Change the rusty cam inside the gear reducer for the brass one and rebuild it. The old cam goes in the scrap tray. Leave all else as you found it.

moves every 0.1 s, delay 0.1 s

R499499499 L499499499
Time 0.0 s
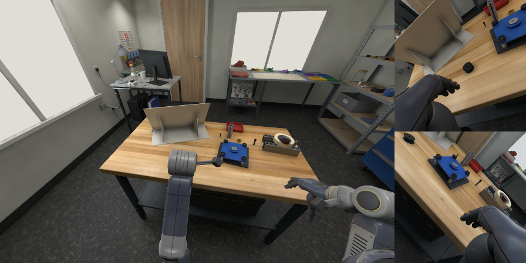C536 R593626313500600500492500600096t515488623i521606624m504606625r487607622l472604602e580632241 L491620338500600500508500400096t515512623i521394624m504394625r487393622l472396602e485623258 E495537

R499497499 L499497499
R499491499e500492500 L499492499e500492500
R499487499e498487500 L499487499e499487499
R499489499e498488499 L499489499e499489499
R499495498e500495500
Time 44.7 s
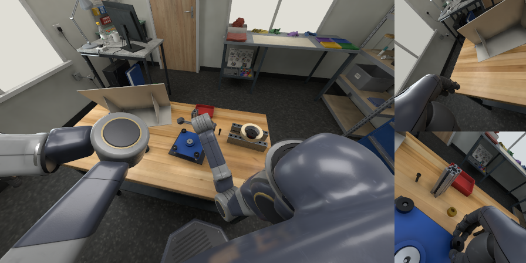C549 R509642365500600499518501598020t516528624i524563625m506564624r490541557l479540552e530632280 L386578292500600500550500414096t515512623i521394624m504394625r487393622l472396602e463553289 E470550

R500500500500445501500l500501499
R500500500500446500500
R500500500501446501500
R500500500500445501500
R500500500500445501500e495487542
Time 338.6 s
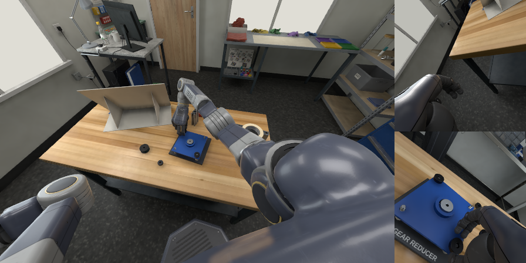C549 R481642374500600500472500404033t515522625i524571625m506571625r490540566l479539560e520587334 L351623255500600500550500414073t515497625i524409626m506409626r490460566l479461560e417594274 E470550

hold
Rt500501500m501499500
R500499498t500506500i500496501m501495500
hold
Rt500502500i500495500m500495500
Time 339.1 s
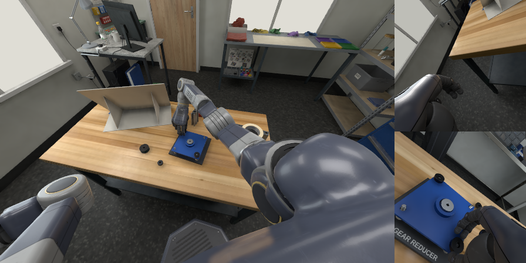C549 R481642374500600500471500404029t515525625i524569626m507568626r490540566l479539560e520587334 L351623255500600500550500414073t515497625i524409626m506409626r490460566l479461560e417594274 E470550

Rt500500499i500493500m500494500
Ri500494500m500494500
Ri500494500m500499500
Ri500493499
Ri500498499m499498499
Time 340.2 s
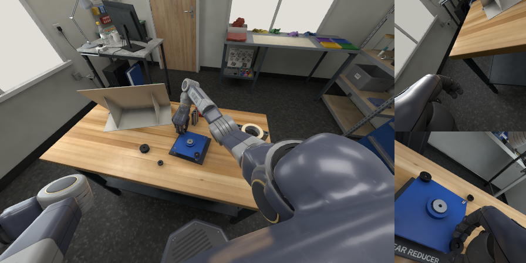C549 R481642374501600500444501417021t515525624i524560626m506562626r490540563l479539557e525594332 L351623255500600500550500414073t515497625i524409626m506409626r490460566l479461560e417594274 E470550

R501500499500558500500t501511497i499494498m500494497r500500497l500500498
R501500500500559500500m500493497r500501497l500500498
R501500500500559500500l500500498
R502500499500559501500r500501497l500501498
R502500499500558500500
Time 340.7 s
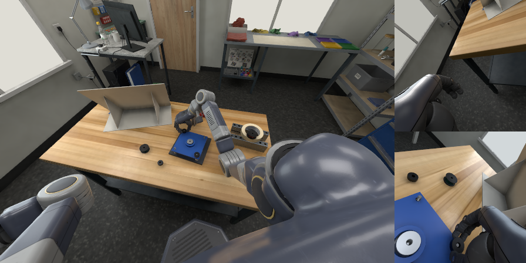C549 R481642374500600500401500512021t514526624i524560625m507563626r490541559l479540553e534619312 L351623255500600500550500414073t515497625i524409626m506409626r490460566l479461560e417594274 E470550

R502500499500558500500
R502500499500558500500t503509498i498493498m499491497r500501499l500501499
R503500498500557499500
R503500498500556499500
R503500498500557499500i498491497r499501499l500501500e483496504
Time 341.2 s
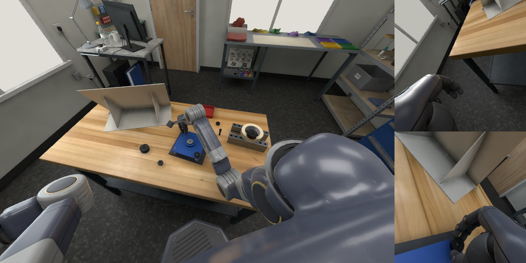C549 R481642374499600499464500593021t515527624i524562626m506564626r490542556l478541551e532628295 L351623255500600500550500414073t515497625i524409626m506409626r490460566l479461560e417594274 E470550

R504500498500559498500
R503500498500559498500t502507499i498492498m500489496
R503500497500558499500
R503500497500555499500i498491497r500501500
R501500497499550499500t504509498m500493497
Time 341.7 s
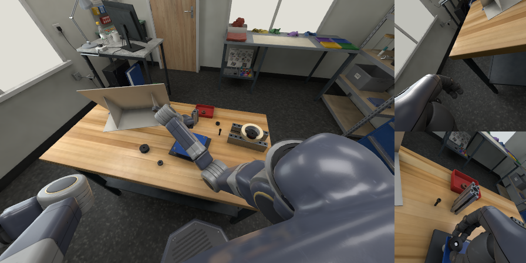C549 R482642375499600501566500575021t514526624i524562626m506561626r490543556l478542551e518622301 L351623255500600500550500414073t515497625i524409626m506409626r490460566l479461560e417594274 E470550

R500499498499545499500t504511498m500496499
R499499498499534499500
R499499498499517499500t508511498
hold
R500499498500500500500
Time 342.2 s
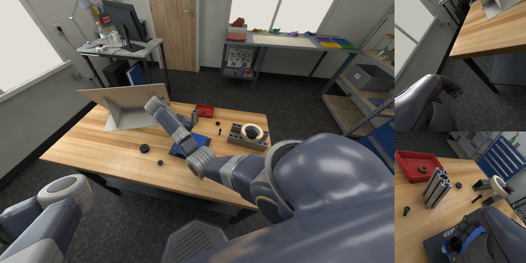C549 R482642374500600500597500526020t513526624i525562626m507560626r490543556l478542551e504611308 L351623255500600500550500414073t515497625i524409626m506409626r490460566l479461560e417594274 E470550

hold
hold
R499499500t503506499i498494499m500498499
R499498500t500501500i500499500m500499500
Rt500498500i500501500m500501500
R499497499t500497500i500502500m500502500
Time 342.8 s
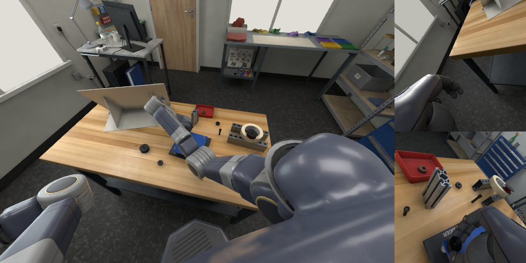C549 R482642374500600500597500526021t514526624i525563626m507561626r490543556l478542551e504611309 L351623255500600500550500414073t515497625i524409626m506409626r490460566l479461560e417594274 E470550

R499488499t500496500i500503499m500503499e487495495
R499479497500497500500t500494500i500508499m500510499r500499502l500499501e480495488
R493479487500481500500t501491500i499513499m500515499r500498503l501498503e492509480
R486483477500463500500t501495500i499510500m500512500r500497505l501498506
R479492465500455499500r500499506l500499504
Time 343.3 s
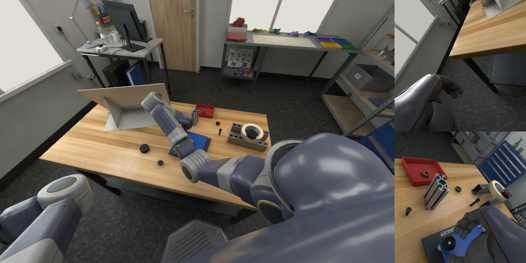C549 R480635372499600500593500538038t514518624i525572626m507571625r490542558l478541552e500611303 L351623255500600500550500414073t515497625i524409626m506409626r490460566l479461560e417594274 E470550

R473500457500455499500l500500502
R470505453500455500500t500501500r500500504l500500502
R469507452500454500500r500500502
R469510452499454500500i500499500r500500502
R471514456499455500500m500499500r500500501l501500501
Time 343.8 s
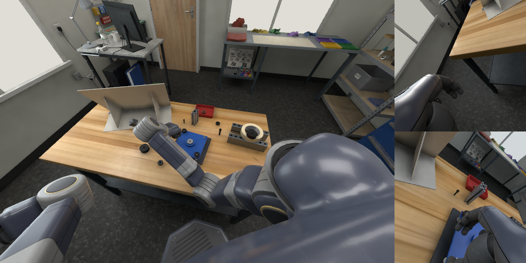C549 R465635350500600501532499595046t515517624i524577626m507577625r490540565l478540558e512626287 L351622255500600500550500414073t515497625i524409626m506409626r490460566l479461560e417594274 E470550

R477519464500455500500
R483524472500455500500
R490525484499457500500l500499501
R496522493499463501500
R500513499500478502500
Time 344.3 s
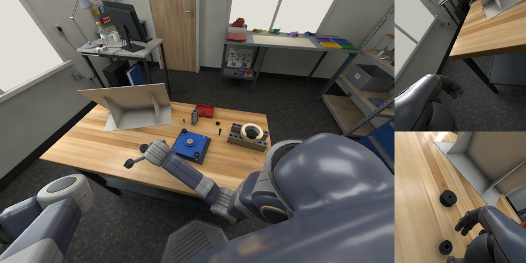C549 R453646332501600501449500586045t515517624i524576626m507576625r490540566l479539559e527632278 L351623255500600500550500414073t515497625i524409626m506409626r490460566l479461560e417594274 E470550

R502504501500493501500
hold
hold
hold
hold
R501500501
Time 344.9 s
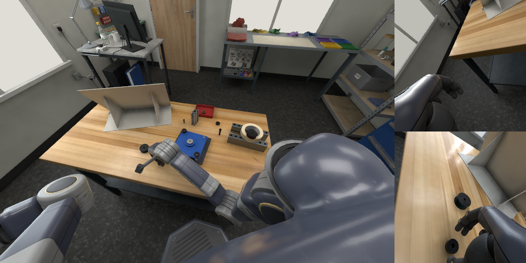C549 R452649331500600500433500574045t515517624i524576626m507576625r490540566l478539559e530633276 L351623255500600500550500414073t515497625i524409626m506409626r490460566l479461560e417594274 E470550

R502500502
hold
hold
hold
R501503499t500505500i500494500m500495500
R501507498
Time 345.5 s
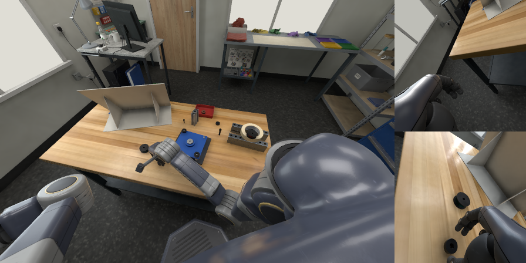C549 R453649332500600500433500575045t515517624i524576626m507576625r490540566l478539559e530633276 L351623255500600500550500414073t515497625i524409626m506409626r490460566l479461560e417594274 E470550

R501511498t500505500i500494500m500495500
R501513499t500504500i500494500m500495500
R501508499t500504500i500494500m500495500
R501502500t500504500i500494500m500495500
Rt500505500i500494500m500495500
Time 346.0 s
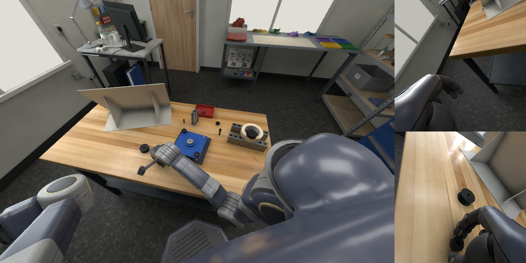C549 R453654332500600500433500575029t515524625i524567626m507568625r490540566l478539559e532633275 L351623255500600500550500414073t515497625i524409626m506409626r490460566l479461560e417594274 E470550

Rt500505500i500493500m500495500
Rt500500499i499499500m500497500
Rt500507498i499496498m499497498r500500499
Rt501515496i498493497m499495497r500500497l501501498
Rt502520495i499491497m499493497
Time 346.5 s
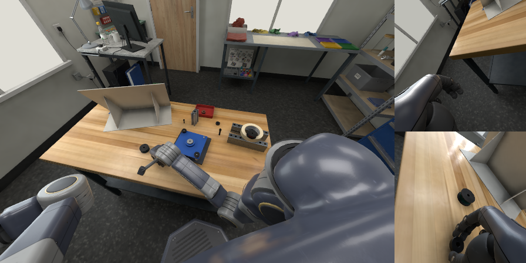C549 R453654332500600500433500575023t515525624i524562626m507564626r490540566l478539559e532633275 L351623255500600500550500414073t515497625i524409626m506409626r490460566l479461560e417594274 E470550

Rr500500497l501501497
Rr500500497
R501499499t502517495i498491497m500492497l500500498
Rr500500497l500500498
R500499499
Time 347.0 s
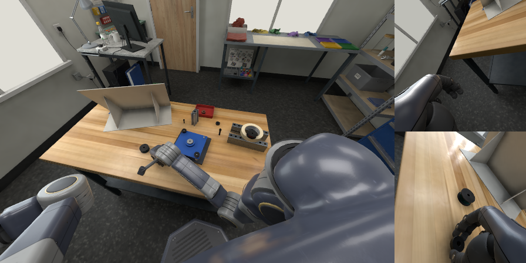C549 R453654332500600500433500575020t515528624i524562626m506564625r490540561l479540556e532633275 L351623255500600500550500414073t515497625i524409626m506409626r490460566l479461560e417594274 E470550

Ri498490497r500501497l500501498
R501499499
Rr500501497l500501498
R501495500500492500500
R501488500500478500500
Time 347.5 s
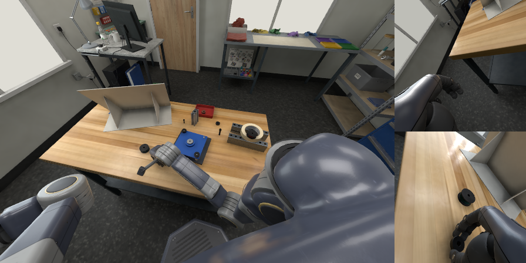C549 R452654331500600500433500575020t515528624i524562626m506564625r490541558l478541553e532633275 L351623255500600500550500414073t515497625i524409626m506409626r490460566l479461560e417594274 E470550

R502480501499465500500t501516495r500501499l500501499
R504474502499456500500
R509469505500451500500
R515467511500450500500
R522471517499450500500
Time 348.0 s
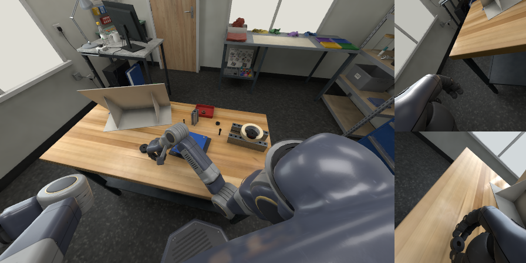C549 R454643333501600501402501517020t514528624i524562626m506564625r490542556l478542551e527631284 L351623255500600500550500414073t515497625i524409626m506409626r490460566l479461560e417594274 E470550

R529480522499450500500
R530489521499453500500
R523496516499460500500e504477540
R517500512500466500500e519476542
R515504510500466499500e526472543
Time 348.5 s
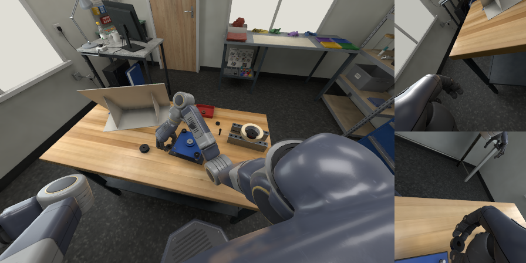C549 R466634342499600501424500435020t514528624i524562626m506564625r490542556l478542551e522619308 L351623255500600500550500414073t515497625i524409626m506409626r490460566l479461560e417594274 E470550

R512510507499463499500e520467541
R508510505499469500500e510471530
R504505502500484500500e503484514
Rt503517496r499501500
hold
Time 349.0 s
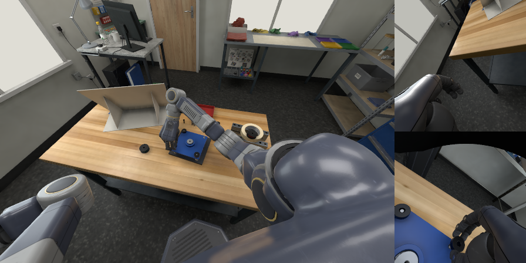C549 R471638346500600500469500405020t514528624i524562626m506564625r490542556l478542551e531606325 L351623255500600500550500414073t515497625i524409626m506409626r490460566l479461560e417594274 E470550

hold
hold
hold
R500500499
hold
hold
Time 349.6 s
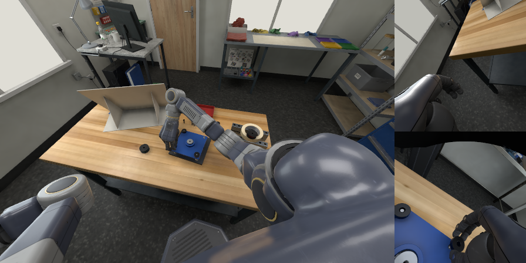C549 R471638346500600500469500405020t515528624i524562626m506564625r489543556l478542551e531606325 L351623255500600500550500414073t515497625i524409626m506409626r490460566l479461560e417594274 E470550

R501501499
R501503500e502497503
R501505500e504496504
R502506500e504497503
R501507499e503498502
R501506499e502498502
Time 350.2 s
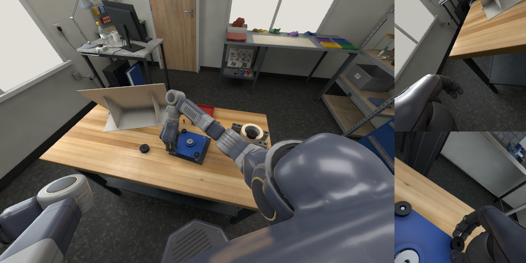C549 R471640346500600500469500405020t515528624i524562626m506564625r489543556l478542551e532605326 L351623255500600500550500414073t515497625i524409626m506409626r490460566l479461560e417594274 E470550

Re501498502
hold
hold
R501501499500515500500e513504498
R501501499500531500500
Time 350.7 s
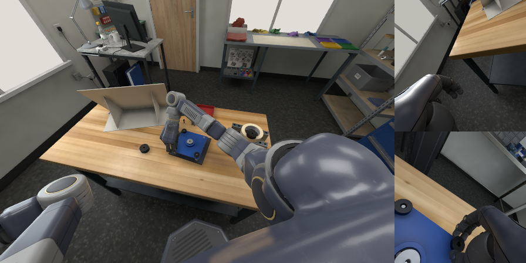C549 R471642346500600500469500405020t515528624i524562626m506564625r489543556l478542551e533605326 L351623255500600500550500414073t515497625i524409626m506409626r490460566l479461560e417594274 E470550

R501501499500542500500
R500501499500549500500
R500501499500553501500e522530464
R500501499500554501500e514531458
R500501500500554500500
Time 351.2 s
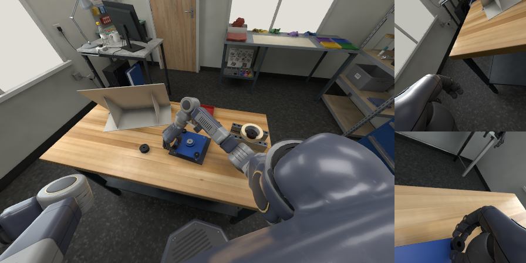C549 R471642346500600500411500455020t514528624i524561626m506564625r489543556l478542551e545617314 L351623255500600500550500414073t515497625i524409626m506409626r490460566l479461560e417594274 E470550

R500501500500554500500
R500501500501554500500
R501501500501553500500
R501501500500553500500t504517495
R501501500500554500500
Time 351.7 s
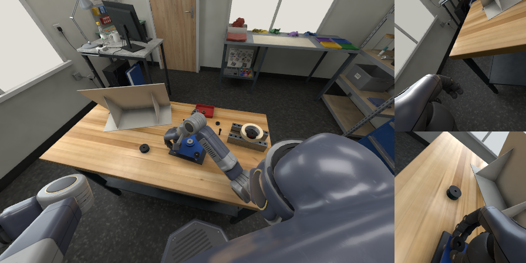C549 R470642347500600500414500551020t514528624i524561626m506564625r489543556l478542551e545629292 L351622255500600500550500414073t515497625i524409626m506409626r490460566l479461560e417594274 E470550

R502501500500554500500
R502501500500554500500
R502501500501554499500
R502500500501551499500
R502500499500538500500
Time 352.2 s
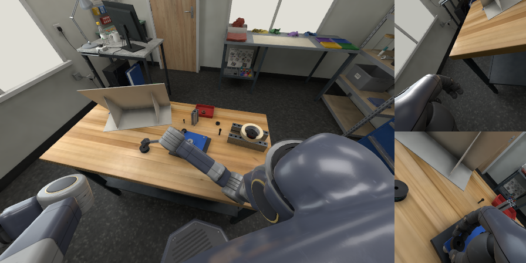C549 R471642347500600500497500600020t515528624i524562626m506564625r489543556l478542551e535629294 L351622255500600500550500414073t515497625i524409626m506409626r490460566l479461560e417594274 E470550

R502500499500523500500
R502500499500515500500
R502500499500514500500e491494509
R502500499500514500500
R501499500500514500500e480499490
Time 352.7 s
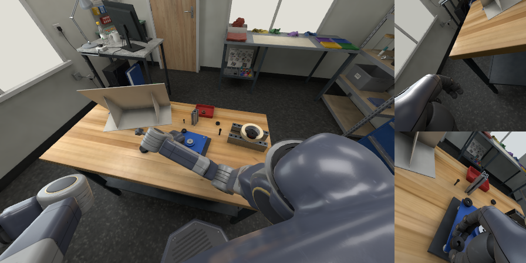C549 R471642347499600500543500590020t516528624i524562626m506564625r489543556l478542551e526625300 L351622255500600500550500414073t515497625i524409626m506409626r490460566l479461560e417594274 E470550

R501499500500514500500e472503475
R502500499500511499500e477502478
hold
R502500499
hold
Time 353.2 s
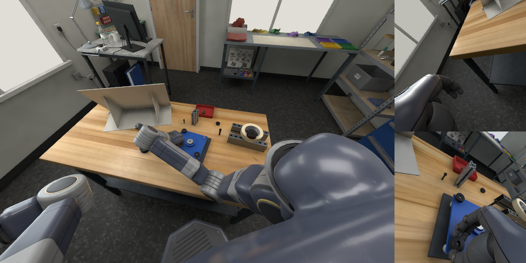C549 R471642347500600500560500580020t516528624i524562626m506564625r489543556l478542551e517626292 L351623255500600500550500414073t515497625i524409626m506409626r490460566l479461560e417594274 E470550

hold
Rt501509498i499494498m500496499
R502500499500497500500t500501500i500499500m500499500
R502500499500488500500t500499500i500501500m500501500
R501500499499477500500t500498500i500503500m500503500
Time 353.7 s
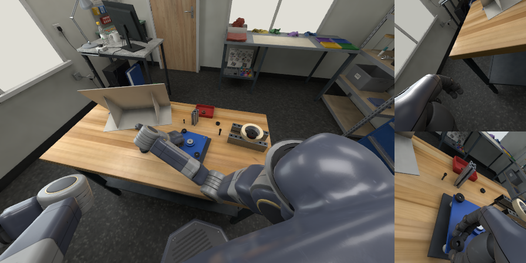C549 R471642347500600500559499581021t516527625i525562626m506564625r489543556l478542551e517626292 L351623255500600500550500414073t515497625i524409626m506409626r490460566l479461560e417594274 E470550

R501501500499463501500t499497500i500503500m500504500
R501500500500451501500t499495500i499507500m500506500r500499502l500499501
R501499499500447500500t499497500m500504500r500498503l500498503
R500498499501446501500t499499500r501497504l501498505
R500499500501446501500i500501499r500499506l501499503
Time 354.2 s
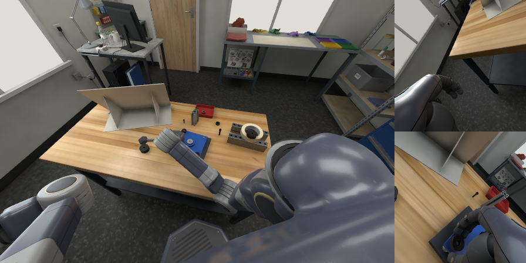C549 R471643347501600499491501600033t516522625i524570626m506570625r490542558l478541553e530631285 L351623255500600500550500414073t515497625i524409626m506409626r490460566l479461560e417594274 E470550

R500499500500446501500
R500498500500446501500r500500504l500500502
R500498500500446501500
R501499499500446501500r500500502
R501499499500446501500l501500502
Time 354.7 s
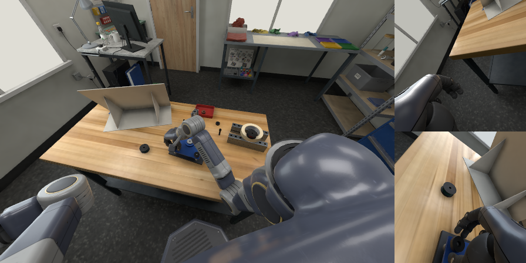C549 R470642347501600500410501544034t515522625i524571625m506571625r490540565l478540557e535631286 L351623255500600500550500414073t515497625i524409626m506409626r490460566l479461560e417594274 E470550

R501498499499446501500r500500501
R501498499499445500500
R502498500499446500500l500499501
R502498499499446500500
R501498498500446500500e494465545
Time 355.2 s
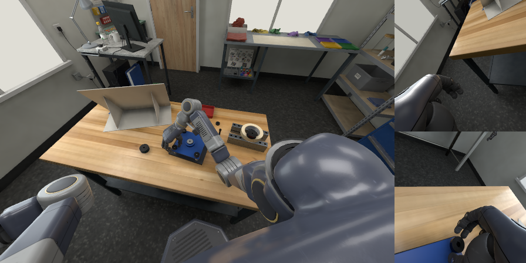C549 R471642346500600500416501446034t515522625i524571625m506571625r490540566l479540559e531622308 L351623255500600500550500414073t515497625i524409626m506409626r490460566l479461560e417594274 E470550

R501498499500450500500e500460544
R503499501499470500500t500501500
R502499500499490501500
R501500499
hold
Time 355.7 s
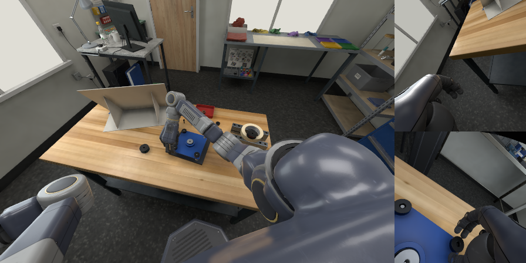C549 R471642346500600500469500405033t515523625i524571625m506571625r490540566l478539560e529608323 L351623255500600500550500414073t515497625i524409626m506409626r490460566l479461560e417594274 E470550

Rt500505500i500497500m500496500
Rt500506500i500496500m500495500
Rt500506500i500496500m500495500
Rt500500499i500496501m500495500
Rt500500499i500496500m500495500
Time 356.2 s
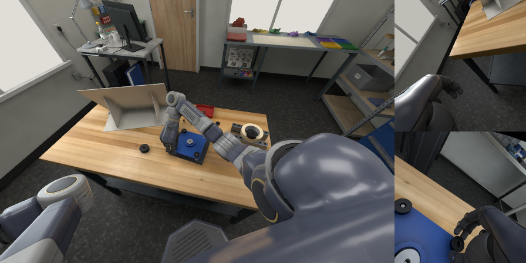C549 R471642346500600500469500405025t515526625i524567625m506566625r490540566l478539560e529608323 L351623255500600500550500414073t515497625i524409626m506409626r490460566l479461560e417594274 E470550

Ri500495500m500499500
Ri500494500
Ri500495500
Rt500506499i499498499m500495499
Rt501512498i498496498m500493498r500500497l501500497
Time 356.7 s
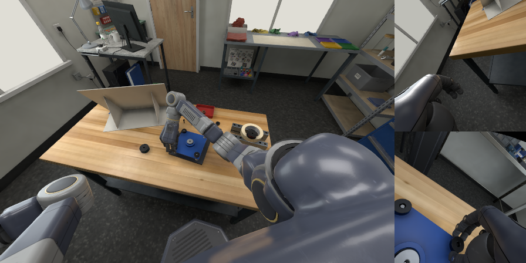C549 R471642346500600500469500405023t515525624i525562626m506564626r490540566l478539560e529608323 L351623255500600500550500414073t515497625i524409626m506409626r490460566l479461560e417594274 E470550

R501499499501503500500m500494498e504499502
R501499499501521500500t501512497i499494498r500500497e515508495
R500500499500541500500m500494497r500500497l501501497
R500500500500552500500
R500499500500556500500t501513497r500500497
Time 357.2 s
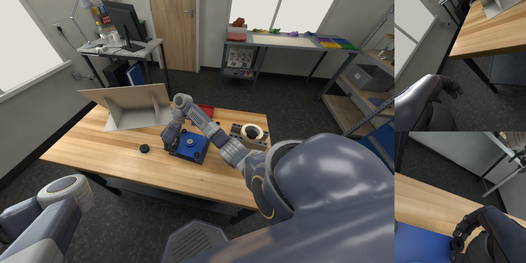C549 R471642346500600500433500426021t515527624i524562625m506563625r490540562l479539555e535613319 L351623255500600500550500414073t515497625i524409626m506409626r490460566l479461560e417594274 E470550

R500499500500558500500t501514496i499494498m500493497r500500497l500500498
R501499500500558500500t502516496i499493498m500492497l500500498
R501499500500558500500r500501497l500500498
R501499500501558500500m499491497l500501498
R501499499501557500500i498492497
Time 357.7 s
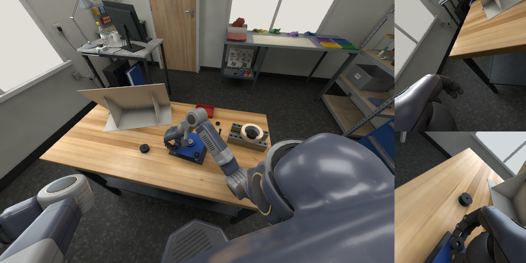C549 R471642347501600499403501526020t515527624i525562625m507563625r490540558l479540552e541628296 L351623255500600500550500414073t515497625i524409626m506409626r490460566l479461560e417594274 E470550

R501499499500556500500
R501499500500556500500r499501499l500501499
R501499500500556500500
R502499499500556499500
R502499500501556499500r500502499e474490528
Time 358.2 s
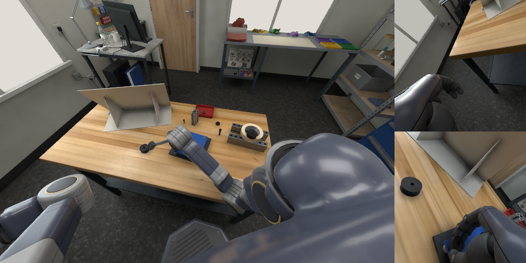C549 R471642347499600499475501597020t515528624i524563625m506563626r490542556l478542551e537631286 L351623255500600500550500414073t515497625i524409626m506409626r490460566l479461560e417594274 E470550

R501499500501545499500
R502498499500528500500
R502498499500519500500
R502499499500517500500
R502499499500516500500t500514496m500492497
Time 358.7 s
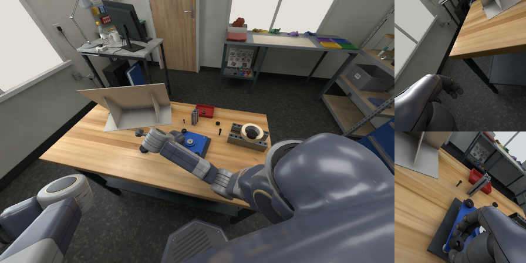C549 R471642347500600500539500592020t516528624i524563625m506563626r490543555l478542550e526627295 L351623255500600500550500414073t515497625i524409626m506409626r490460566l479461560e417594274 E470550

R501498500500516500500t499512497i499493498m500493497e483496500
R501498500500516500500t499513496e475498487
R502499499500511500500t500514496m500492497e480500485
hold
Rt501516495i498492497m500491496
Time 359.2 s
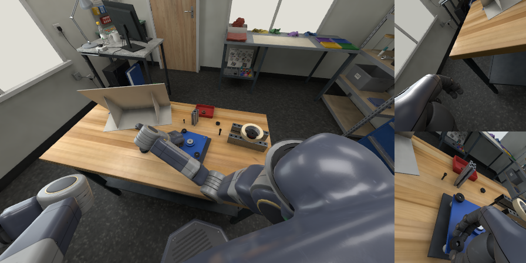C549 R471642347500600500561500580020t515527624i525562625m506563626r490543555l478542550e517626292 L351623255500600500550500414073t515497625i524409626m506409626r490460566l479461560e417594274 E470550

hold
Rt501513496i498493498m500492497
R501499499500499500500t500506499i499497500m500497499
R501499499500497500500t500499500i500501500m500501500
R501499499499489500500t500498500i500502500m500502500
R502499499499480500500t500497500i500503500m500503500
R501500499500466500500t500496500i500504500m500504500
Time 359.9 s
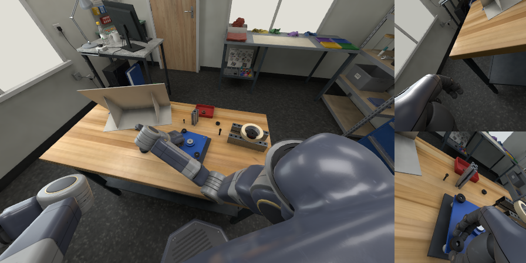C549 R471642347500600500555500584024t515525624i524564625m506565626r490543555l478542550e518626291 L351622255500600500550500414073t515497625i524409626m506409626r490460566l479461560e417594274 E470550

R500500500500453500500i500506500m500506500r500498504l500499503
R501500500500448501500t500499500i500504500
R501499499500447501500r500498507l501498506
R500499499500446501500l501499503
R500499499500446501500m500500499r500500504l500500502
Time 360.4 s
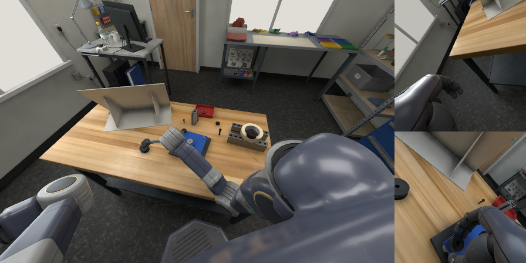C549 R471642347501600499475501597033t515522624i524570625m506571626r490541560l478540554e532632283 L351622255500600500550500414073t515497625i524409626m506409626r490460566l479461560e417594274 E470550

R501500500500446501500r500500502l500500502
R501499500500446501500r500500502
R501499500500446501500r500500502
R500499499500446501500l500500502
R501499499499446500500
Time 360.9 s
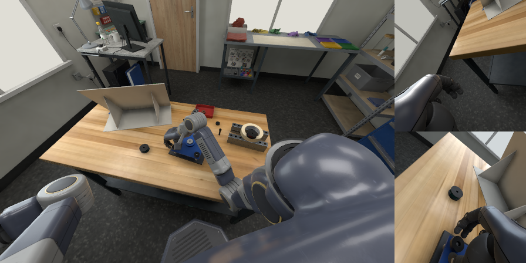C549 R471642347501600500404501529033t515523624i524570625m506571625r490541565l478539558e534630289 L351622255500600500550500414073t515497625i524409626m506409626r490460566l479461560e417594274 E470550

R501499499499446500500
R501499499499446500500
R502499499499446500500
R501499499500446501500e493466544
R501499499500447501500e499460545
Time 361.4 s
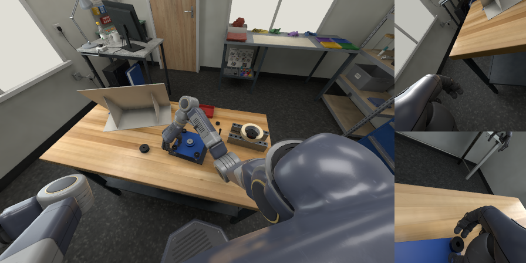C549 R471642346501600500426501433033t515523624i524570625m506571625r490541566l478540559e529619311 L351622255500600500550500414073t515497625i524409626m506409626r490460566l479461560e417594274 E470550

R503499500500465500500e500470531
hold
R501500499500498500500
hold
hold
